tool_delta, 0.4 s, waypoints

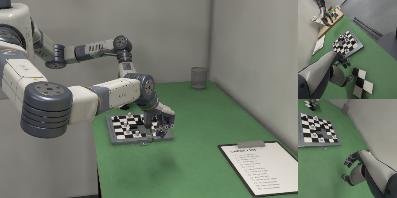R 22 529 1101, 0 100 0, 60 0 80, 30, tips 15 24 124, 24 70 125, 6 69 125, -10 40 66, -21 39 60. L -103 567 1594, 0 100 0, -25 0 97, 30, tips 15 -25 124, 24 -69 125, 6 -69 125, -10 -41 66, -22 -39 60. Base. Camera 1432, 0 35 94, 100 0 0

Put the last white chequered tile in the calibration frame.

R500500500t500500500i500500500m500500500l500500500 L504539517500500489501t500500500i500500500m500500500r500500499l500500500 B500500500
